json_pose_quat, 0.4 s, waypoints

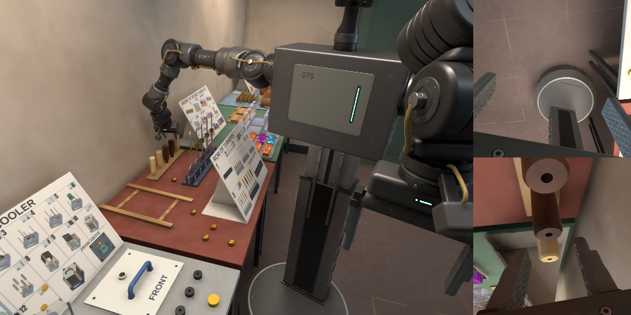R -31 -814 135, -53 -32 -79, 52 -86 0, 46. L 581 252 465, 0 0 -100, 0 -100 0, 110. Camera 917 219 747, -74 -48 -47, -56 83 3
{"right": {"position": [-0.031, -0.814, 0.135], "rotation": [0.087, 0.911, 0.253, -0.315], "gripper": 0.046}, "left": {"position": [0.581, 0.252, 0.465], "rotation": [0.000, -1.000, 0.000, 0.000], "gripper": 0.110}}

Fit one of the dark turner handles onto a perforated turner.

{"right": {"position": [-0.030, -0.815, 0.090], "rotation": [0.088, 0.911, 0.252, -0.314]}}
